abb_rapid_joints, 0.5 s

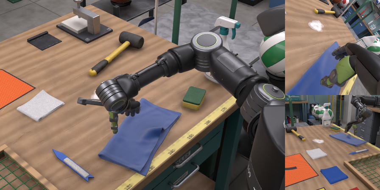R joints 108 69 62 101 -110 -107 139, 430 -369 96, 0 -1 -100, -35 -94 1, 71, tips 16 7 113, 25 93 111, 6 94 114, -11 93 111, -29 92 94. Torso joints 828. Camera 426 651 977, -5 -79 -61, -100 5 2
MoveAbsJ [108.0,69.3,61.9,100.7,-110.4,-106.9,138.9], vmax, fine, tool0;
g_MoveTo 70.7;
Set_thumb [15.8,6.6,113.3];
Set_index [24.9,93.3,111.5];
Set_middle [6.5,93.7,114.0];
Set_ring [-11.4,93.4,111.2];
Set_little [-28.5,91.7,93.7];
Set_torso [828.3];

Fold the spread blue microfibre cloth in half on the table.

MoveAbsJ [109.8,74.1,57.8,121.4,-121.2,-105.7,136.1], vmax, fine, tool0;
g_MoveTo 48.0;
Set_thumb [15.8,17.6,113.4];
Set_index [24.9,80.3,113.5];
Set_middle [6.5,79.9,114.2];
Set_ring [-11.4,80.9,111.1];
Set_little [-28.4,82.1,97.6];
